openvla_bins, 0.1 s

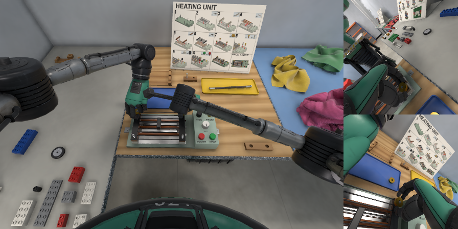R 41 -13 616, 0 57 82, 27 -79 55, 25, tips 13 25 124, 24 66 125, 5 65 125, -10 43 56, -22 42 51. L -135 -14 615, 0 57 82, 27 -79 55, 24, tips 15 -26 124, 23 -66 125, 6 -64 125, -10 -42 56, -22 -42 51. Base. Head 0 52. Camera 1363, 0 -57 -82

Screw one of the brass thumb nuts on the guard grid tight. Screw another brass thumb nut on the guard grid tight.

128 128 128 127 104 93 98 128 127 128 128 129 128 128 129 128 128 128 130 128 128 130 128 128 128 128 105 94 100 128 129 128 128 127 128 128 127 128 128 129 130 128 128 129 128 128 128 128 128
